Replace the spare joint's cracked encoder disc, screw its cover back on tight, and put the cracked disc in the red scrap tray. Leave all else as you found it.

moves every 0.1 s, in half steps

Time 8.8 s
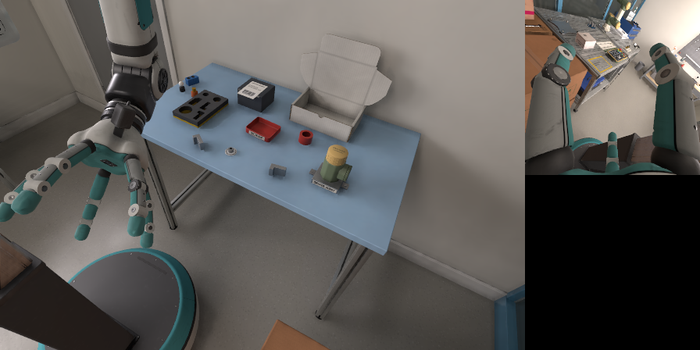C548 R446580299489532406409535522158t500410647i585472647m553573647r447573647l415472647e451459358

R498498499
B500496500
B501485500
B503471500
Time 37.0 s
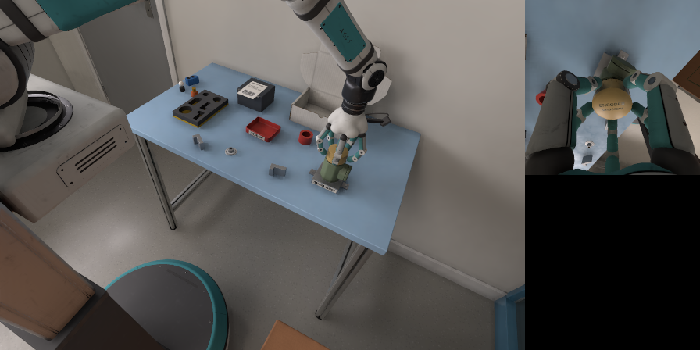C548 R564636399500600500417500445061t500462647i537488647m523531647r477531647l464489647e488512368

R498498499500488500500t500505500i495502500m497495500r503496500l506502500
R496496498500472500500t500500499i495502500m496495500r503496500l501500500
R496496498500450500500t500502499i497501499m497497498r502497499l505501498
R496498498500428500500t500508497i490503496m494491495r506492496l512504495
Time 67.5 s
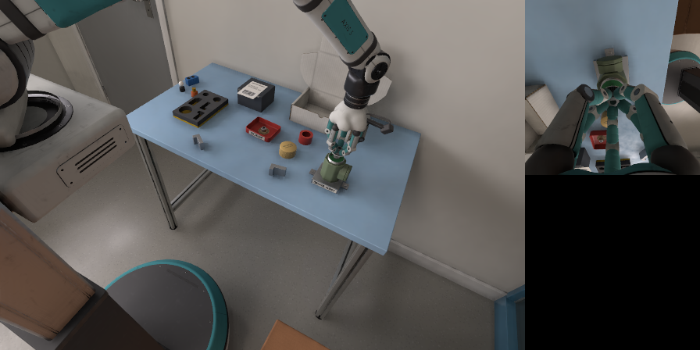C548 R564632399500600500400500505014t500485646i516495646m509513646r492511646l487496646e487510367

R496496500
hold
hold
hold
R498500499
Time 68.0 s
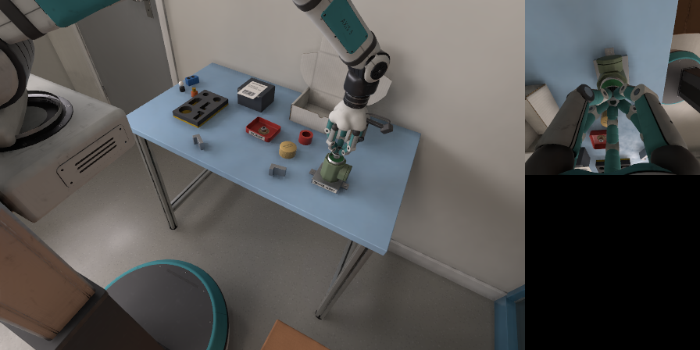C548 R564632399500600500400500505014t500485646i516495646m509513646r492511646l487496646e487509367

R497500501
R496502500
R496506500
R498510499
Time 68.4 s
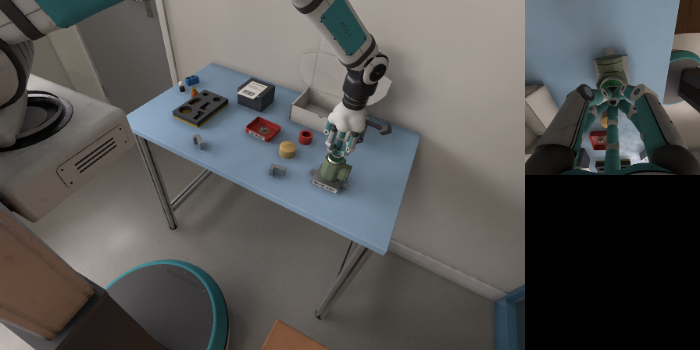C548 R564633399500600500400500505014t500485646i516495646m509513646r492511646l487496646e488510368

R498508499
R496510498
R498512499
R497510501t500515491i485505492m488481485r509488491l514504492
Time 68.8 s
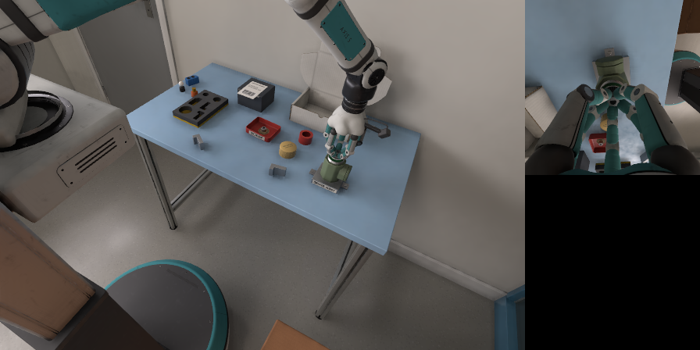C548 R564636399500600500400500505014t500485646i516495646m509513646r492511646l487496646e488512368

R496508500
R496506498
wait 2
R498498499
hold
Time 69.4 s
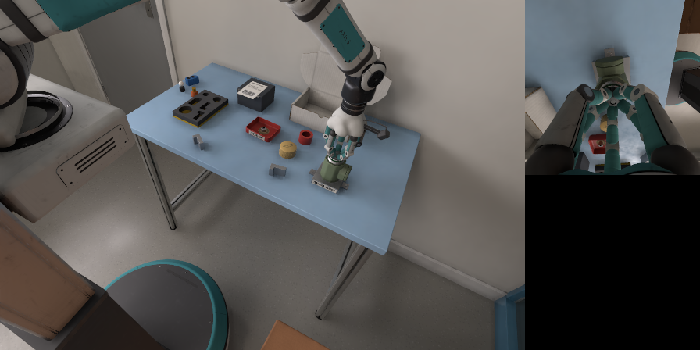C548 R564637399500600500400500505014t500485646i516494646m508512646r492511646l487496646e489513368

hold
hold
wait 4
R496500498500502500500t500514492i487505493m490482487r508490493l513504493
R496502498500504500500t500507497i494502497m495491495r504495497l506502497
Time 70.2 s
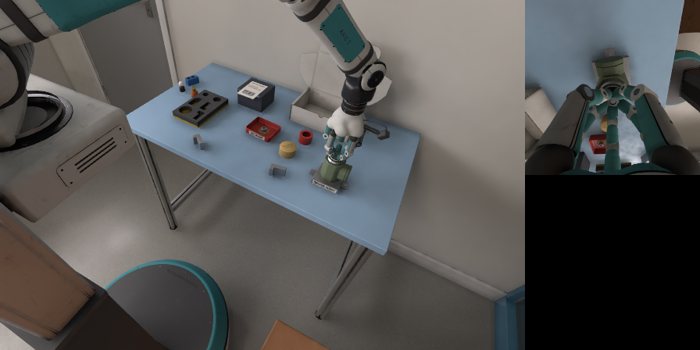C548 R564637399500600500400500506014t500484646i516494646m509512646r492511646l487496646e489513368

Rt500499500i500500501m499500500r500499500l500500499
R496502498500498500500i501500500m500501500r500501500l499500500
hold
R496498500500498500500t500500499i501500499m501500499r500501499
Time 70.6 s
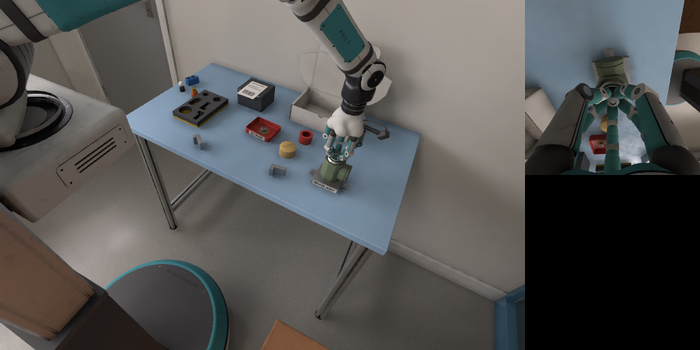C548 R564637399500600500400500505017t500483647i517494647m509514647r491512647l485495647e489513368

R495486502t500498500i502499500m501501500r499501500l499499500
R490472506500498500500t500494500i506498500m504505500r496505500l493498500
R475456519500496500500t500490500i510498500m505507500r494508500l490497500
R456450536500492500500t500490500i511497500m507509500r493510500l488496500
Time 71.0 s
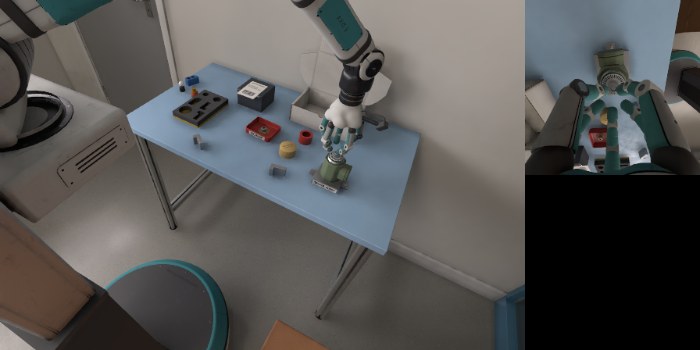C548 R561630402500600500400500503032t500474647i525492646m513519646r487518646l478493646e486508369

R439460553500480500500t500490500i511497500m507509500r492511500l488496500
R428478563500470500500t500490500i510497500m507509500r492510500l489496500
R422494569500468500500t500490500i510497500m507510500r493510500l489496500
R423506567499468502500t500489500i510497500m507510500r493510500l489496500
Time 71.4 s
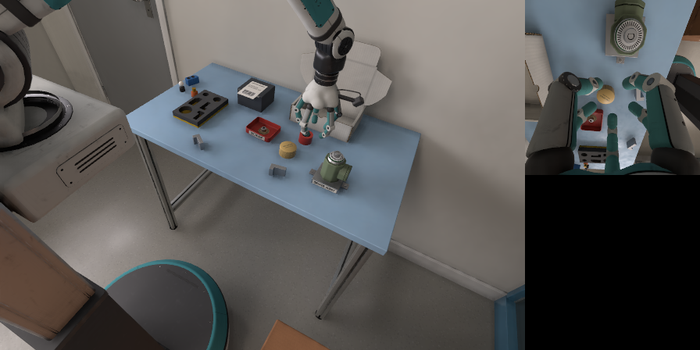C548 R545627417501600500402501481060t500462647i537488647m522530646r478530646l465488646e478499375

R428528561499466502500t500489500i511496500m507510500r493510500l489496500
R436548554502468501500t500489500i511496500m507509500r493510500l489496500
R453564537502472501500t500491500i510497500m506508500r494508500l490497500
R474568523502478501500i505498500
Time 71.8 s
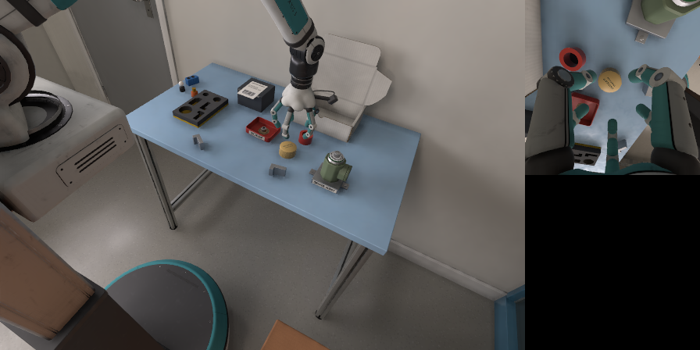C548 R533639428500600500409500459086t500449647i550484647m530541646r470541646l452484646e475503383

R486562511500488500500
R492550503501496498500
R496536500
R498522499
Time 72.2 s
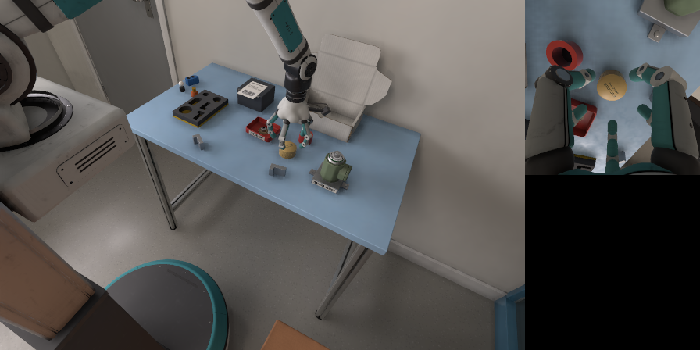C548 R532649429500600500410500455089t500447647i550483647m531542646r469542646l450484646e477511387

R498510499
hold
hold
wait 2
R500508500t500504500i497501500m498497500r502498500l503501500
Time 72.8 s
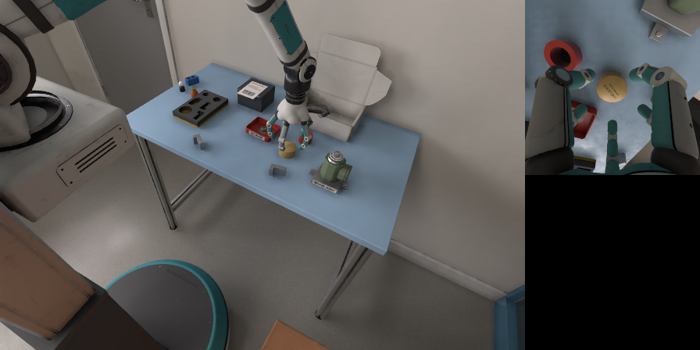C548 R532650429500600500410500456089t500447647i550483647m531543646r469542646l450484646e477512387

R500520500t500507500i493503500m496495500r504495500l506502500
R498530499t500510500i491503500m494492500r506492500l509503500
R500532500t500505500i495502500m497496500r503495500l505502500
R499530497t500505500i495502500m497496500r502497500l504502500
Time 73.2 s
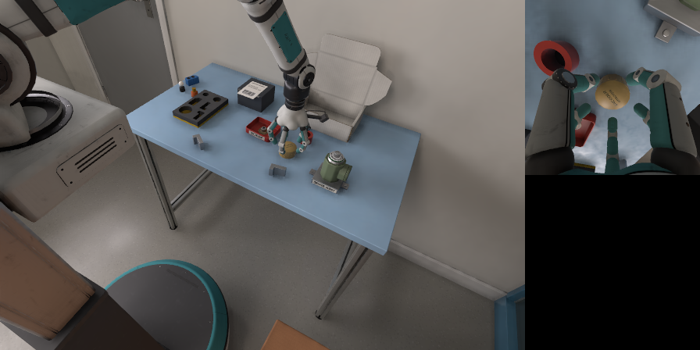C548 R532656429500600500410500456073t500456647i543486647m526536646r474536646l457486646e478517388

R499522497t500502500i498501500m499499500l501500500
R498516499t500505499i493502499m496495499r504495499l507502499
R498510499t500501500i499500500m500499500r500500501l501500500
R498506499i499500500r500501500
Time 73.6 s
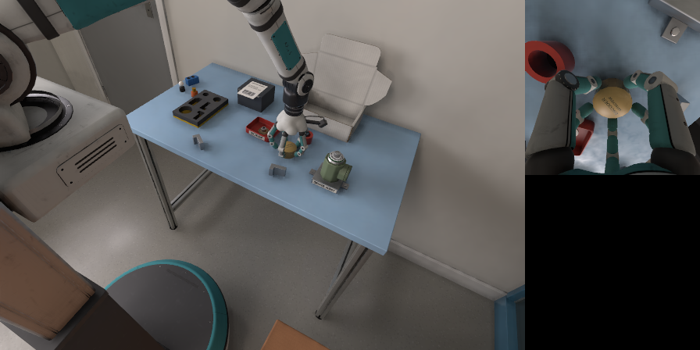C548 R532661429500600500410500456066t500460646i538488646m524533646r476533646l461487646e479520388

Rm500500501r500500501l500500501
hold
hold
R499498497500502500500t500504500i497501500m498498500r501498500l503501500
R499498497500504500500t500505500i496502500m497495500r503495500l506502500
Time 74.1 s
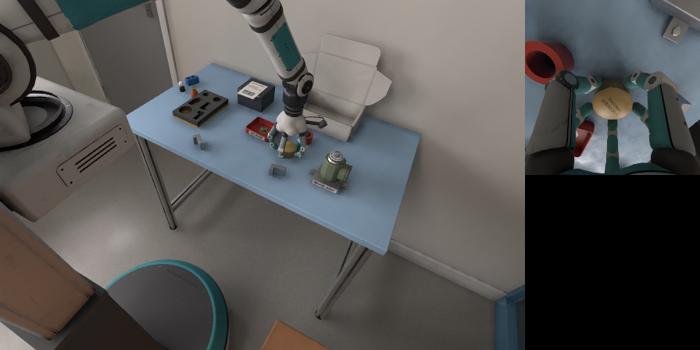C548 R532661429500600500410500456065t500460647i538488646m524533647r476533647l461487647e479521389

Rt500505500i496502500m497495500
R498498499500498500500t500505500i496501500m497495500r503495500l506502500
Rt500501500i495501500m499500500r504495500l503501500
R498496499500498500500t500504499i496501499m496495498r503496498l505502498
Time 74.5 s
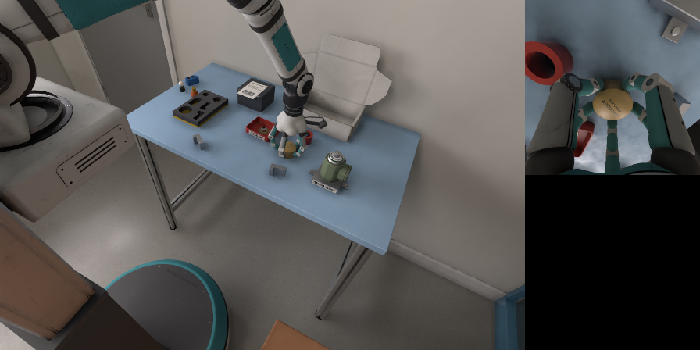C548 R532661429500600500410500456057t500464647i535489647m522530647r478529647l466489648e479521389

R498486499t500509496i489503496m492489495r507491495l512504495
R498474499t500514494i483506492m488484492r511485492l518506492
R498460499t500514494i482506492m488483492r511485492l519506492
R499448497t500513495r511485493
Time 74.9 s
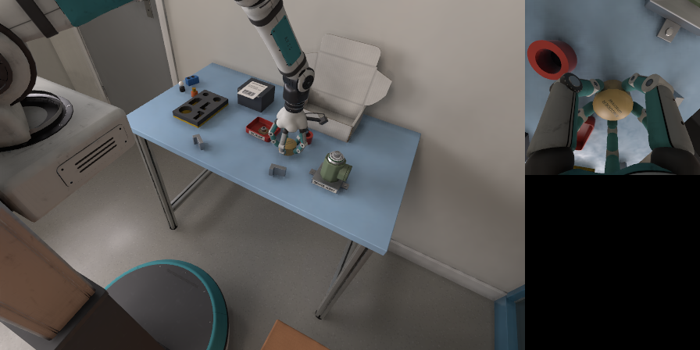C548 R532656429500600500410500456054t500466646i534490646m521529646r479528646l467489646e478516388

R499434497500502500500
R501422498500506500500
R505412494499510502500
R511406486499512502500
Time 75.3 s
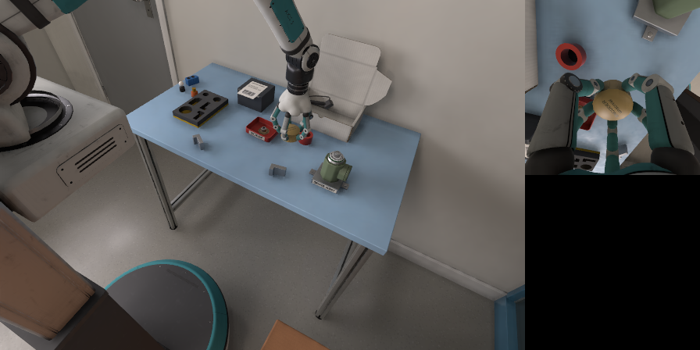C548 R533640429500600500409500460054t500466646i534490646m521529646r479528646l467489646e475505385

R526412473500512500500
R542424458500512500500
R555448445499514502500
R565468438499514502500
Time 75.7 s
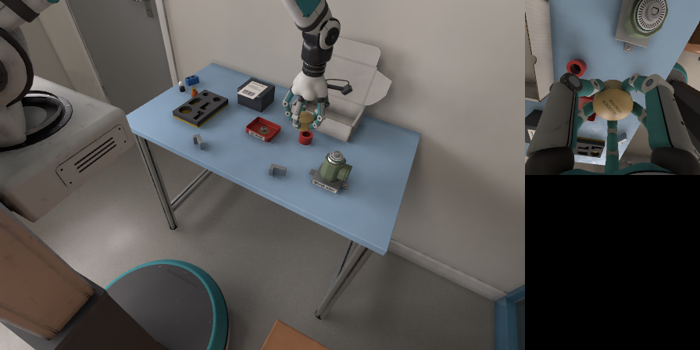C548 R541623420500600500405500469054t500466646i534490646m521529646r479528646l467489646e475496377

R569486435500512500500
R566498436500512500500
R559508442500510500500
R550516451500508500500
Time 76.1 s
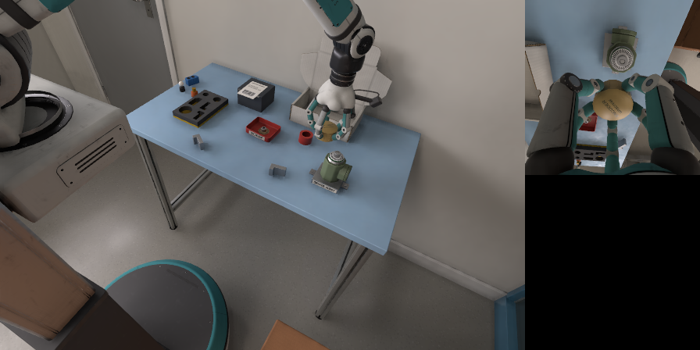C548 R556623406499600500403499477054t500466646i534490646m521529646r479528646l467489646e482501370

R540524459499506497500
R529528467499504497500
R518528480
R510528489i482504493m490483492
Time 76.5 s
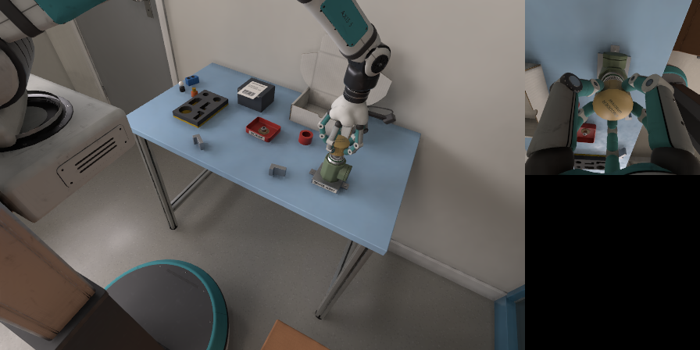C548 R564629399500600500402500481054t500466646i534490646m521529646r479528646l467489646e487508367

R503524495
R499514497
R496506498
hold
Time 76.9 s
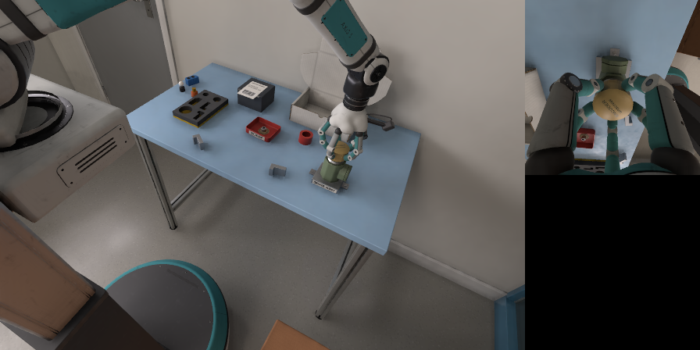C548 R564633399500600500402500481054t500466646i534489646m521528646r479528646l467489646e488510367

hold
R498498499
R498500499
R498504499
R498506499
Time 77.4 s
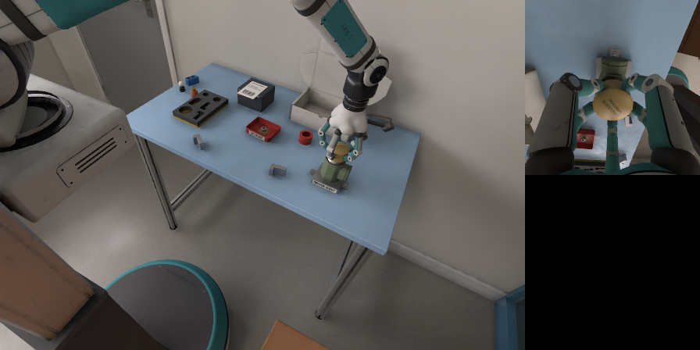C548 R564634399500600500402500481054t500466646i534489646m521528646r479528646l467489646e488511367

R498506499
R498506499
R498506499
hold
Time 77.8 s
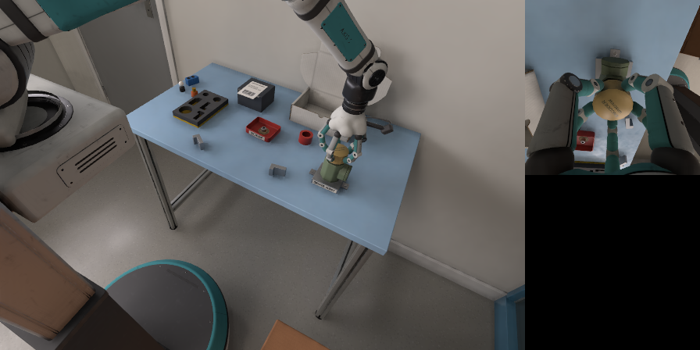C548 R565636399500600500402500481054t500466646i533489646m521528646r479528646l467490646e488512368

R496500498
hold
hold
R496500498500514500500
R496500498500530500500
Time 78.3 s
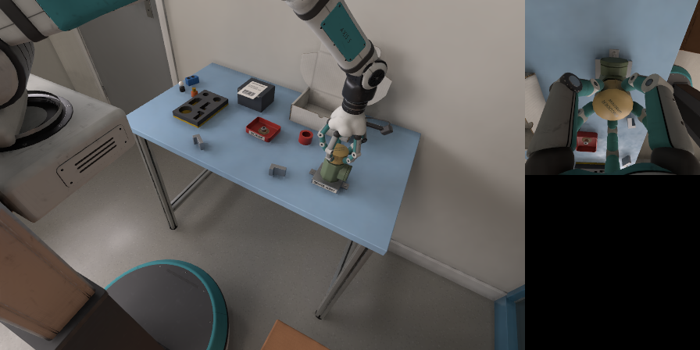C548 R564636399500600500401500488054t500465646i533489646m521528646r480528646l467490646e488512368

R498500499502548501500
R498500499502566501500
R496500498500584500500
R496500498500596500500
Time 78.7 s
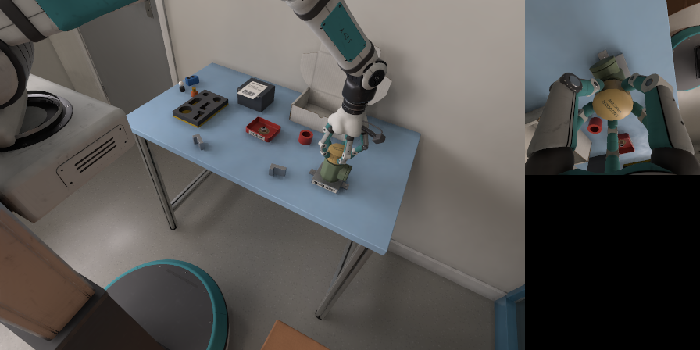C548 R564636399500600500409500541054t500465646i533489646m521528646r480528646l467490646e488512368

R496500498500600500500
R497500496500600500500
R496500498500600500500
R496500498502602501500
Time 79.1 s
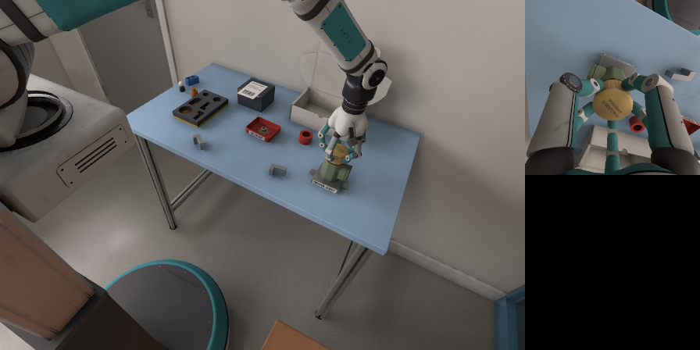C548 R564636399500600500463500593054t500465646i533489646m521528646r480528646l467490646e488512368

R496500498502600501500
R496500498500600500500i482506492l518504493
R496500498500600500500
R496498498500600500500
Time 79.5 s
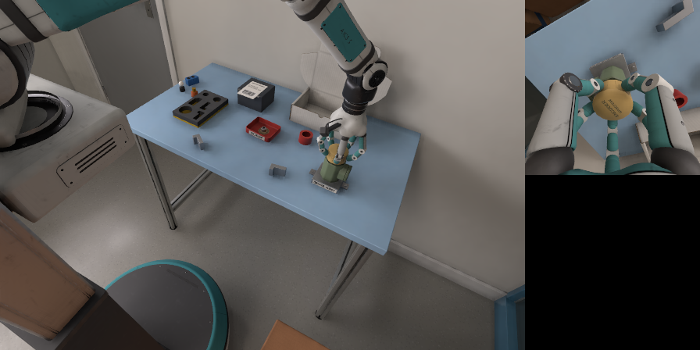C548 R564636399500600500538500592054t500465646i533489646m521528646r480528646l467489646e489513368

R496498498500600500500
R496500498500600500500
R496498498500600500500
R496498498500600500500
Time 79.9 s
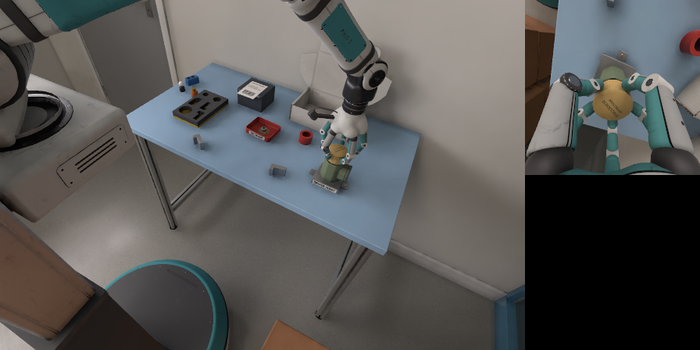C548 R564636399500600500592501539054t500465646i534489646m521528646r480528646l467489646e489513368

R496498498501600498500
R496498498501600498500
R496498500500600500500
R496498500500600500500
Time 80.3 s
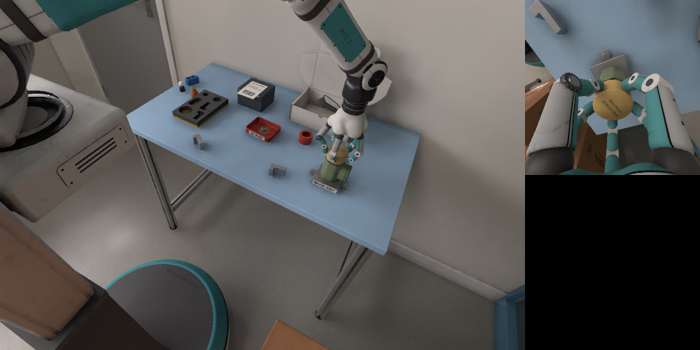C548 R564636399500600500593500464054t500465646i534489646m521528646r480528646l467489646e488512368

R496498500500600500500
R496498500500600500500
R496498498500600500500
R498498499500600500500
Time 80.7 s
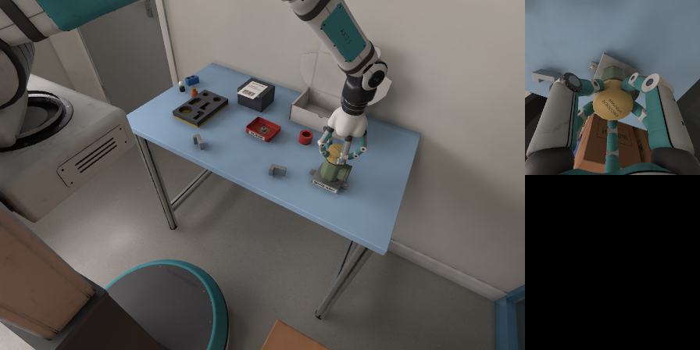C548 R564636399500600500542500409054t500465646i534489646m521528646r480528646l467489646e488512368

R497498501500600500500
R497498501500600500500
R498498499500600500500
R498498499500600500500m489484493r509485493
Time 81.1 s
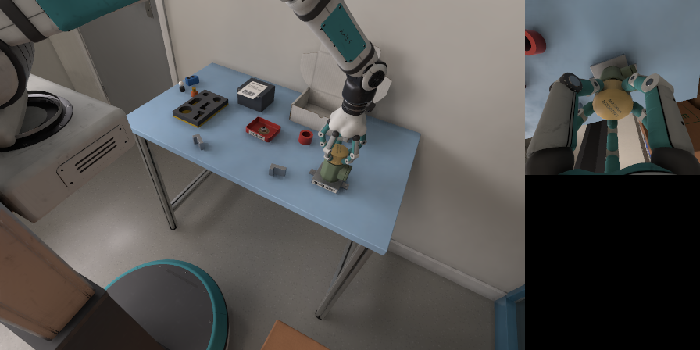C548 R564636399500600500467500406054t500465646i534489646m521528646r480528646l467489646e489513368

R498498499500598500500
R498498499500588500500
R498498499500574500500
R498498499500548500500
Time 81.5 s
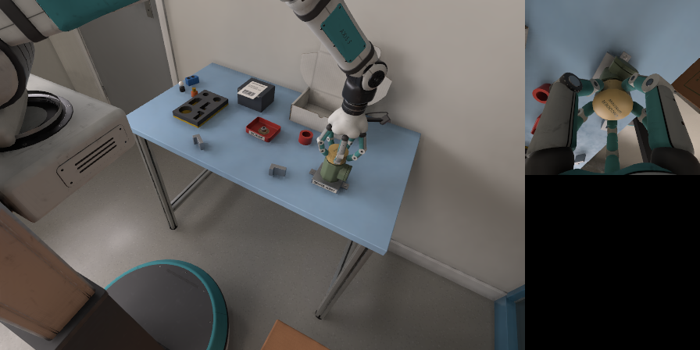C548 R564636399500600500419500442054t500465646i534490646m521528646r479528646l467489646e489513368

hold
hold
R498498499500502500500t500512496i483505494m490486494r509487495l516504494
Rt500505499i492502498m496493498r504494498l508502498
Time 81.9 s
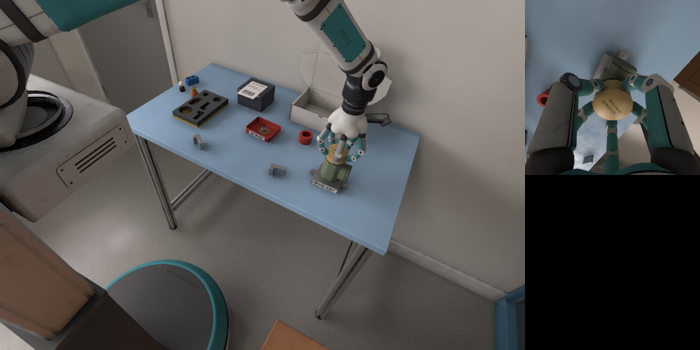C548 R564636399500600500416500446054t500465646i534490646m521529646r479528646l467489647e489513368

R496496498t500499500i500500501m500499500r500499500l500500501
R496496498500498500500i501500500m501500500r500501500l499500500
R498496499500494500500m500501499
R498496499500486500500t500500499i500500499m500501499r500501499l500500499
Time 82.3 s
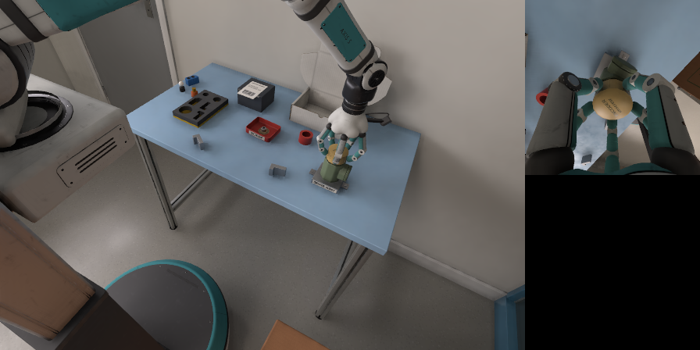C548 R564636399500600500418500443058t500463647i536489647m522530646r478529647l465488647e488512368

R496498498500460500500t500499499i501499499m501501499r499501499l499500499
R496498498500434500500t500495500i505498500m503504500r497504500l494498500
R498496499500414500500i505498500
R498496499500404500500i503499501l496499500
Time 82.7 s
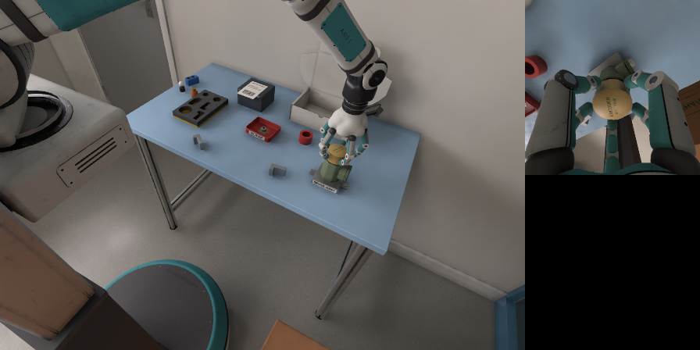C548 R564636399500600500459500409066t500459646i540488646m524533646r476533646l461487647e488512368

R498498499500400500500
R496498498500400500500r500501500
R496498498500400500500
R498496499500398500500
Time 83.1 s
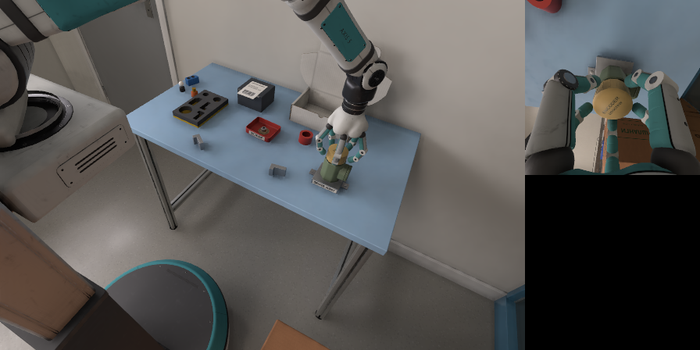C548 R564636399500600500535500406068t500458646i540487647m525534646r475534647l460487647e488512368

R498498499500398500500
R498498499500400500500
R498498499502400501500
R498496499502400501500
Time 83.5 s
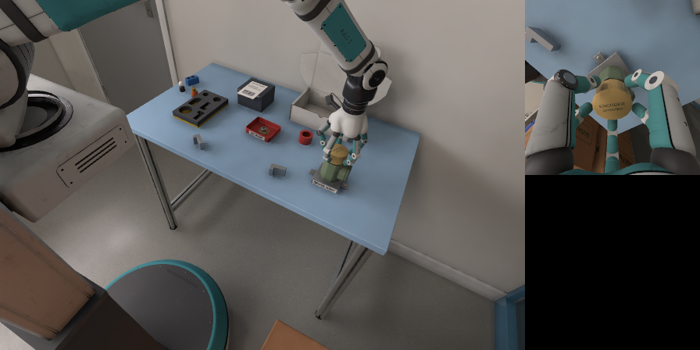C548 R564636399500600500590500457068t500458646i540487647m525534646r475534647l460487647e489513368

R496498498500400500500
R496498498500398500500
R497498501500398500500
R498496499501400498500
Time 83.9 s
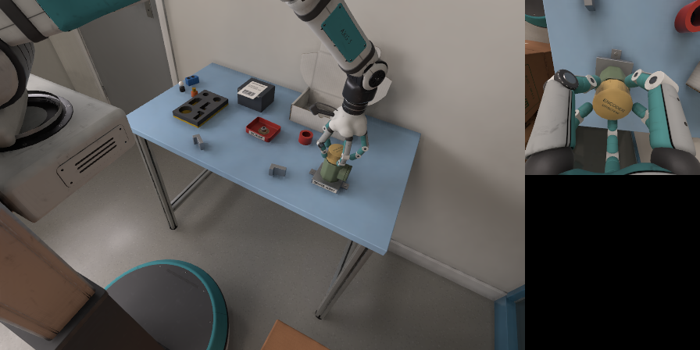C548 R564636399500600500594500533068t500458646i540487647m525534646r475534647l460487647e489513368

R498496499500400500500
R498498499500400500500
R496500500500398500500
R496498498500398500500
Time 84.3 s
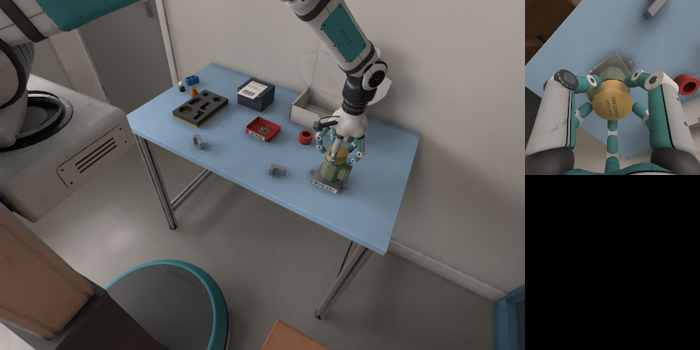C548 R564636399500600500543500590068t500458646i540487647m525534646r475534647l460487647e489513368

R498496499500400500500
R498496499500400500500
R498498499501400498500
R498498499501400498500
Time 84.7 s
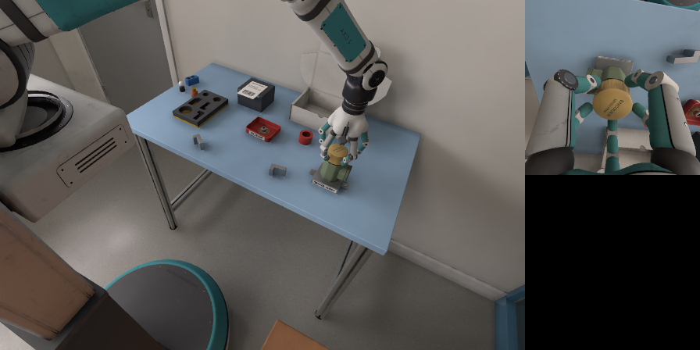C548 R564636399500600500468500595068t500458646i540487647m525534646r475534647l460487647e489513368

R496496498500398500500
R496496498500398500500
R498498499500400500500
R498498499500400500500
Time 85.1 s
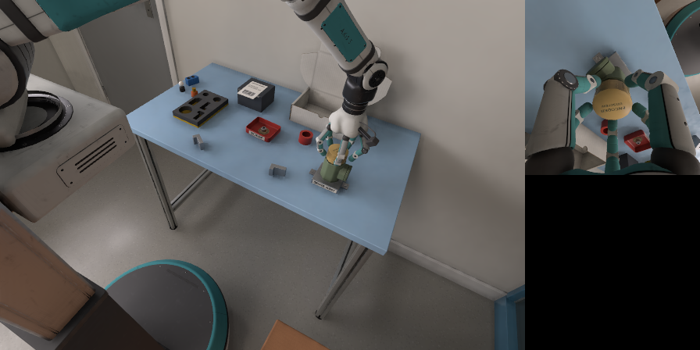C548 R564636399500600500411500545068t500458646i540487647m525534646r475534647l460487647e489513368

R498498499500400500500
R496496498500410500500
R496498500501426498500
R497498501501454498500
